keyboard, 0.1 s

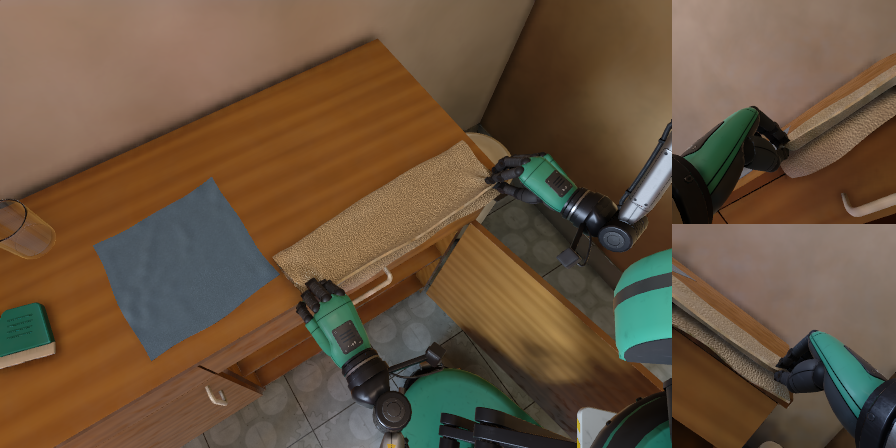R 296 692 424, -47 75 47, -52 -66 55, 0, tips 16 41 125, 21 53 126, 2 50 125, -12 47 121, -28 49 109. L -28 697 210, -38 67 63, 35 74 -58, 0, tips 9 -44 122, 18 -55 126, 2 -59 126, -12 -49 122, -28 -50 110. Camera 1518, -1 90 44, 100 1 0

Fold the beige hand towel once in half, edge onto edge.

R> s1 i1 j1 L> d1 f1 s1 i1 j1
